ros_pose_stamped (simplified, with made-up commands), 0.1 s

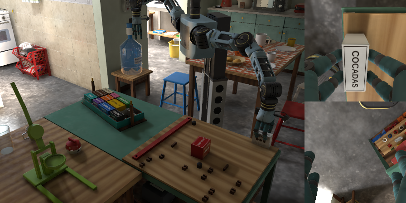R 384 -260 305, 0 0 -100, 0 100 0, 112, tips 19 -66 131, 19 66 131, -19 66 131, -19 -66 131. L -38 763 66, 0 0 -100, 77 64 0, 27, tips 19 22 130, 19 -22 131, -19 -22 131, -19 22 131. Base. Camera 634 1721 779, -15 -88 -45, -98 18 -2
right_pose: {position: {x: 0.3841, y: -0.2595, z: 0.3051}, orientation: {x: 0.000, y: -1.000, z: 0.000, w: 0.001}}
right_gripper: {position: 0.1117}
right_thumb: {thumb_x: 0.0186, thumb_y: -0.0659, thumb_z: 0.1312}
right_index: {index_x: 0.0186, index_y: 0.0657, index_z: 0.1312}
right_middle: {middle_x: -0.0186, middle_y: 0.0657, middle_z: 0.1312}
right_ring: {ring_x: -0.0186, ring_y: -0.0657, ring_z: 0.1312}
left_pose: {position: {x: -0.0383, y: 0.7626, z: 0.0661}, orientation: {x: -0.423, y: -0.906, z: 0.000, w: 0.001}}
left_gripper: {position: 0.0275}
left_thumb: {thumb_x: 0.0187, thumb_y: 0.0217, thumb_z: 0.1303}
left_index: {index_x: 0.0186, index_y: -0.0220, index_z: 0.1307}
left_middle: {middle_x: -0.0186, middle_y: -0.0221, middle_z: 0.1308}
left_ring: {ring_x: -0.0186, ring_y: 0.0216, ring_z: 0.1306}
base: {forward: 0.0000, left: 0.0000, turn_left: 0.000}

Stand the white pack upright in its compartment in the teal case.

right_pose: {position: {x: 0.3841, y: -0.2596, z: 0.3050}, orientation: {x: 0.000, y: -1.000, z: 0.000, w: 0.001}}
left_pose: {position: {x: -0.0347, y: 0.7594, z: 0.0852}, orientation: {x: -0.423, y: -0.906, z: 0.000, w: 0.001}}
left_gripper: {position: 0.0125}
left_thumb: {thumb_x: 0.0187, thumb_y: 0.0059, thumb_z: 0.1249}
left_index: {index_x: 0.0186, index_y: 0.0024, index_z: 0.1212}
left_middle: {middle_x: -0.0186, middle_y: 0.0022, middle_z: 0.1211}
left_ring: {ring_x: -0.0186, ring_y: -0.0023, ring_z: 0.1209}
